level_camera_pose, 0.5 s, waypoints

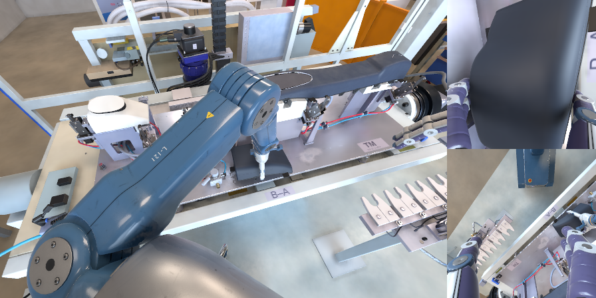R 426 294 218, 0 100 0, -87 0 49, 126, tips 0 -75 146, 12 74 147, -12 74 147. L 150 688 484, 8 94 32, 10 31 -94, 126, tips 0 85 139, 12 -83 141, -12 -84 140. Camera 748, -1 78 62, 100 1 0
R606573304500600500413500549126t500500500i500500500m500500500 L537672371508594532510531406126t500500500i500500500m500500500

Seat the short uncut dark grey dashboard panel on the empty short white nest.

L534676370508595530509529405126t500473509i500524509m500523508
